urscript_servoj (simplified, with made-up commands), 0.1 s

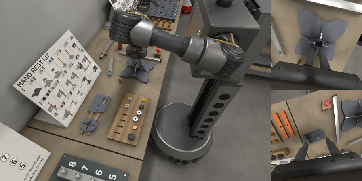R joints 124 48 -111 137 -77 19 -172, 389 -301 190, 0 0 -100, 19 98 1, 60. L joints 103 -4 -109 108 -68 7 97, 412 -11 73, 1 0 -100, -97 24 -1, 19. Torso joints 701. Base. Camera 350 769 771, 5 -64 -77, -100 -9 1
right: servoj([2.1612, 0.8423, -1.9347, 2.3862, -1.3464, 0.3240, -3.0085])
right: rq_move(115)
left: servoj([1.8022, -0.0630, -1.8964, 1.8807, -1.1823, 0.1139, 1.6864])
left: rq_move(212)
set_torso([0.701])
set_base([0.000, 0.000, 0.0000])

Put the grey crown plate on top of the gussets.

right: servoj([2.1591, 0.8414, -1.9356, 2.3846, -1.3457, 0.3219, -3.0095])
left: servoj([1.8409, -0.0492, -1.8612, 1.8845, -1.2002, 0.1682, 1.6826])
left: rq_move(119)
